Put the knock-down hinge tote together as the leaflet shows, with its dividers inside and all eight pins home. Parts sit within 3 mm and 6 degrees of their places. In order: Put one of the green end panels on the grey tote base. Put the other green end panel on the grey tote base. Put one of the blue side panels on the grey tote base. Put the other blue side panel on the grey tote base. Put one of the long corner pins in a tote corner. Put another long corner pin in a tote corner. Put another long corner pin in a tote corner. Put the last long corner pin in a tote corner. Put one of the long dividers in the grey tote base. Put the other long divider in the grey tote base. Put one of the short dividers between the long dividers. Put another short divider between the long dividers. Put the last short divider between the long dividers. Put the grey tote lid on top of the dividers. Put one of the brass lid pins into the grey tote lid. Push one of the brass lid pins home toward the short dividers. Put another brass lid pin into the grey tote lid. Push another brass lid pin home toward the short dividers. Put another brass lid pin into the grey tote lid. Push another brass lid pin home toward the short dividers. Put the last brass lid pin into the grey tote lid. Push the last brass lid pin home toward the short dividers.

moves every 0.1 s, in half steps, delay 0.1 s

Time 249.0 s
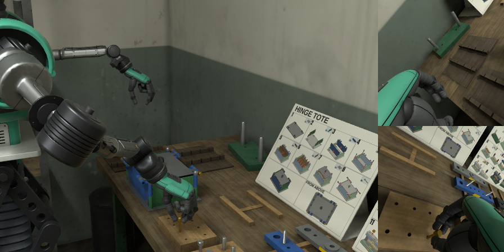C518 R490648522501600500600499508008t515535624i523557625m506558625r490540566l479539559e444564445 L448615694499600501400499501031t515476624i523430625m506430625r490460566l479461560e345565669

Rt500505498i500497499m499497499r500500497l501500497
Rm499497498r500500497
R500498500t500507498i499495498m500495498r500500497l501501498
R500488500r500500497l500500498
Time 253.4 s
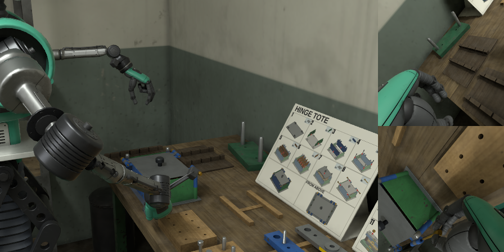C518 R469645550458504591533594511004t516537624i523556625m506556625r490543556l478542551e442571446 L448615694499600501400499501031t515476624i523430625m506430625r490460566l479461560e345564669

hold
R500498500
R499498502501500502500
R496498507502502501500
R496500507
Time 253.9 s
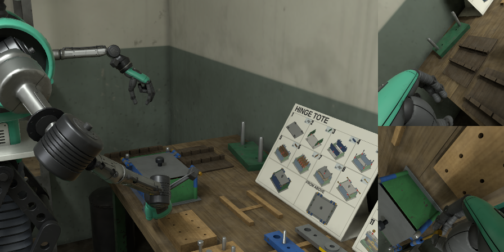C518 R469645550458503591532594511004t516537624i523556625m506556625r490543556l478542551e442571446 L448615694499600501400499501031t515476624i523430625m506430625r490460566l479461560e345564669

R496500507
R496500507
R498498507
R497498505
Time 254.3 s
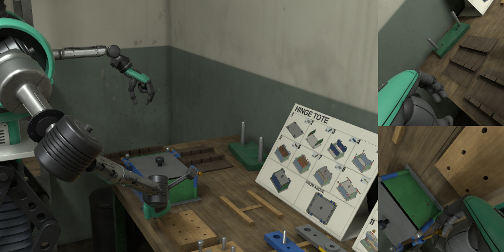C518 R468645552459503591532594512004t516537624i523556625m506556625r490543556l478542551e442572446 L448615694499600501400499501031t515476624i523430625m506430625r490460566l479461560e345564669

R497500505
R498500507
R498500507
hold
